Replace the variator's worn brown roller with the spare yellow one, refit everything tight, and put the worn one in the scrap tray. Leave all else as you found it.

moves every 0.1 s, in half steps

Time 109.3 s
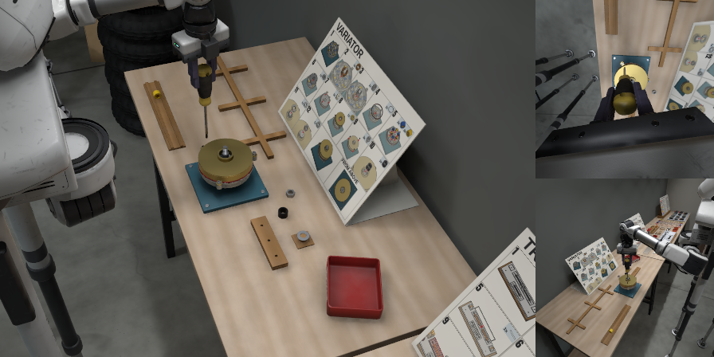C546 R470718536500600499586500551031e384679521

R490506504500616500500e490506498
R496510501500616500500e496500498
R502512499500616500500e500508503
R503512497500616500500e500500500
R505512496500616500500e501510504
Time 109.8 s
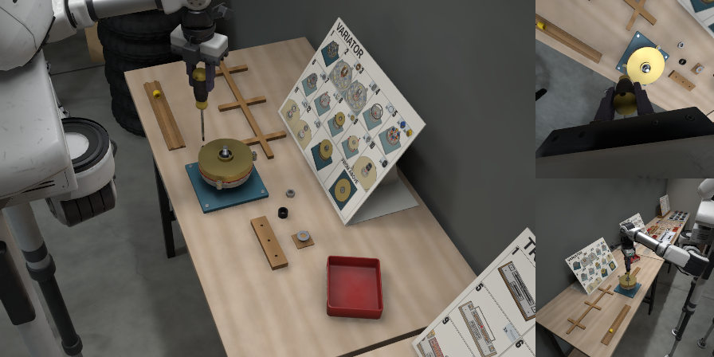C546 R470721536499600500586500450031e383680520

R502514496500616500500e502532511
R500514494500608500500e502544514
R500514497500570500500e499530508
R500514500
R500512500
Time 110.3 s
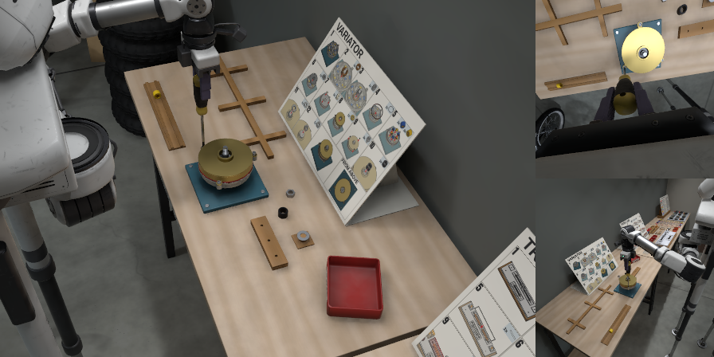C546 R470725535500600500540500409031e383687522

R502508499
R502504499502500499500
hold
R501502502
hold
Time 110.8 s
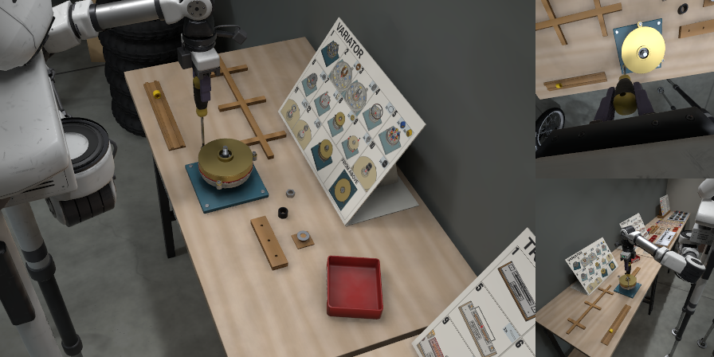C546 R470725535499600500540500409031e383687523

R501502502500492500500
R500502500502452499500
R498502501502408499500
R498504501502384499500
R498504501500380500500
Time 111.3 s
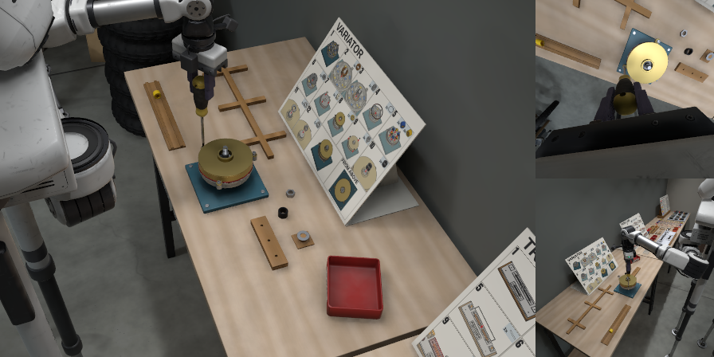C546 R470725536499600501589501454031e382683521

R498504501500382500500e494456481
R500504503499382498500
R498504501499380498500e495470485
R500504500499380498500e498488494
R499504498499380498500e495500497
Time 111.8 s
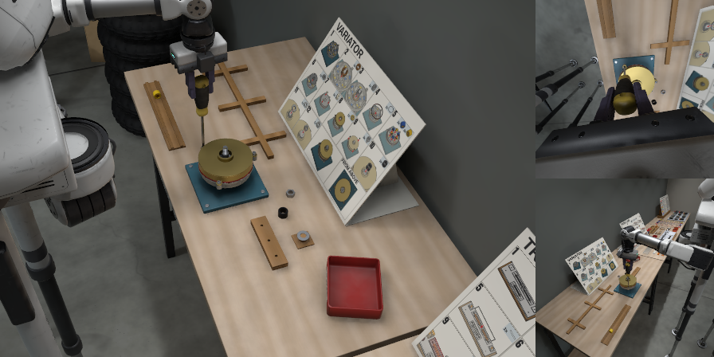C546 R469725536499600500582501557031e381673517

R499504498500380497500e496504498
R499504498500380497500e493504498
R499504498500382497500e492502497
R500504497500382497500e493512501
R500504497500380497500e496504498
